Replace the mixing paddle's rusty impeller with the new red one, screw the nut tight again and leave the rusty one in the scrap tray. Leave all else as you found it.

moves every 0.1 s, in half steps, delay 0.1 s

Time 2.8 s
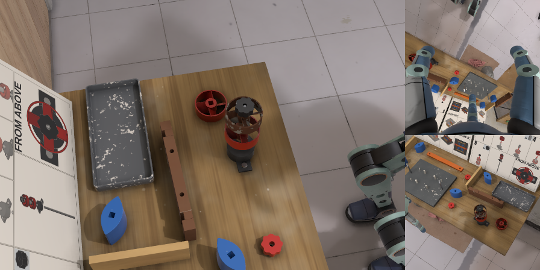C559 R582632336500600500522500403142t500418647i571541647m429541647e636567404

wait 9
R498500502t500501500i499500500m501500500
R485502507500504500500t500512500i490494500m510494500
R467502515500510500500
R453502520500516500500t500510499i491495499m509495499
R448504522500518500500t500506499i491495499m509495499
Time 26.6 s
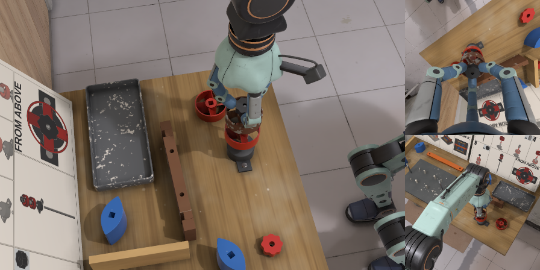C559 R513672364500600500426500433024t500480646i517511647m482510647e594585388

R500500500500468500500t500504498i496494497m507498497
R502498500500470500500t500504499
R502498500500478500500
R502498500500488500500i495495497
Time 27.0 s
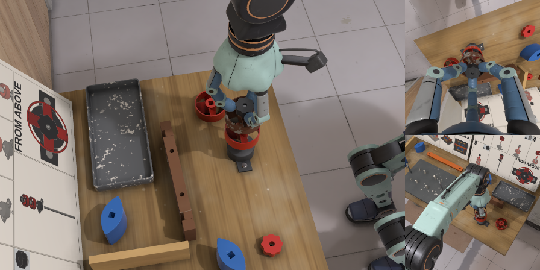C559 R513672364500600500443500418024t500480646i518511646m483510646e593585388

Rt500505498i494494497m507497497
Rt500506498i493494497m508496497
Rm509496496
R502500500500486500500
R500500500500458500500i493493496
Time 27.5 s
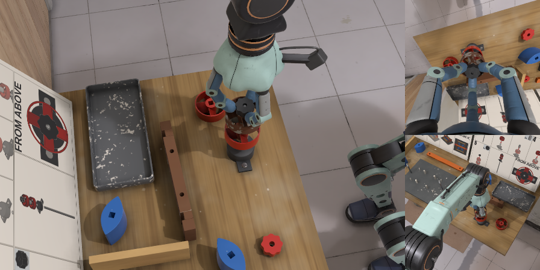C559 R513672364500600500445500416024t500480646i517511647m483510647e594585388

R500498500500438500500
R500498500500432500500t500505498i494494497m507497497
R500500500500432500500t500504498i496495497m506498497
R500500500500432500500
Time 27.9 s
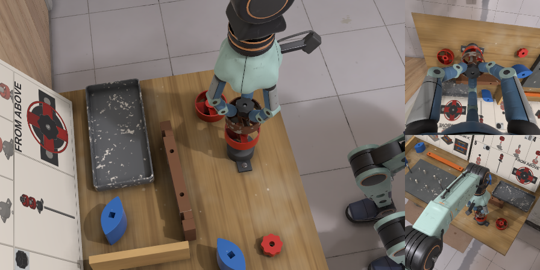C559 R513672364500600500482500402024t500480646i517511647m483510646e593585388

R502498500500432500500
R502498500500434500500i495495498
R502498500500432500500
R500498500500432500500t500505498m507497497
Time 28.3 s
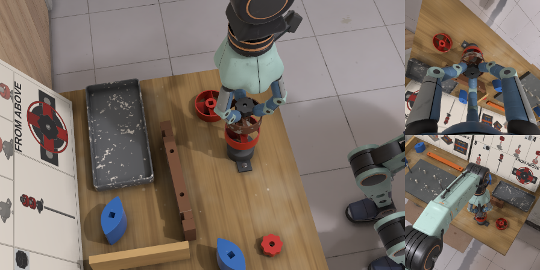C559 R513672364500600500532500405024t500480646i518511646m483511646e593585387

R500498500500432500500t500506498i494494497m507496497
R500498500500432500500t500505498i495494497
R500498500500432502500t500504498m505497498
R500498500500432502500i496495498
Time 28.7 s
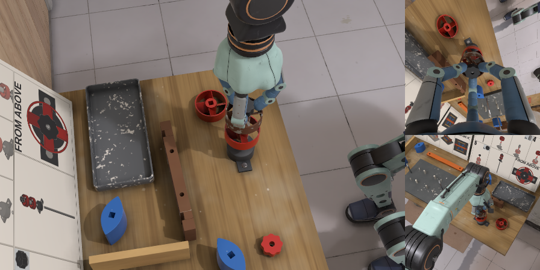C559 R513672364501600500575499434024t500480646i517511647m483510646e593586387

R500498500500432500500
R500500500500448500500t500505498i495495497
R500500500500474500500
hold
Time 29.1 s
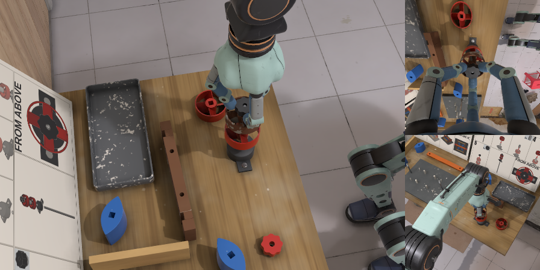C559 R513672364500600500597500474024t500480646i518511647m483510646e593585387

hold
R500500500500500500500
Rm506496497
R500498500t500506498i494494497
hold
hold
R500496500i493494497m507496497
Rt500507497
R500500500
Rm507495497
hold
hold
hold
hold
Rt500506498i494494497m505496498
hold
hold
Rt500504498i494496497m505497497
hold
hold
Rm505497498
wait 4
R500500500t500503499i497498499m503498499
Rt500501500i499500500m501500500
Rt500498500i502501500m498501500
Rt500497500i502501500m498501500
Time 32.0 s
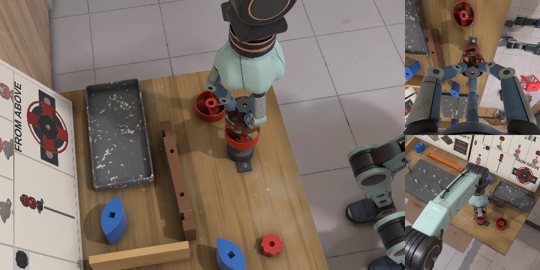C559 R513672364500600500597500477025t500479647i518511647m482511646e594585387

hold
Rt500499500
Ri502501500m498501500
Ri502500500
Rt500499500
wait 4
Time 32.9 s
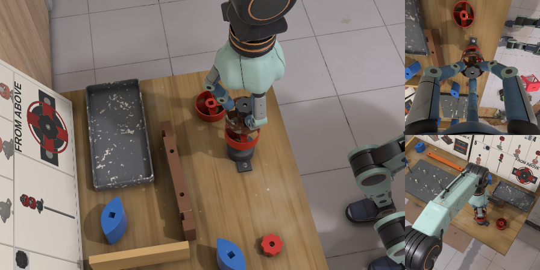C559 R513672364500600500597500477032t500475646i521512647m479512646e593585387

hold
R500500500500510500500
R500500500500534500500
R500500500500554500500
R500500500500560500500
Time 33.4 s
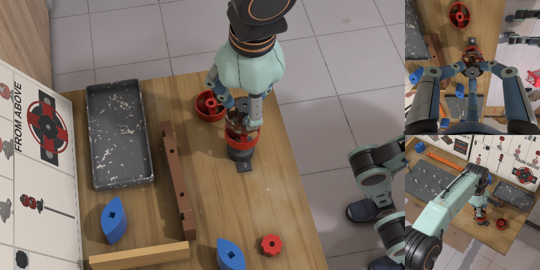C559 R513672364500600500592500461032t500475646i521512647m479512646e593585387

R500500502500560500500
R500500502500562500500
R500500500500562500500
R500500500500560500500
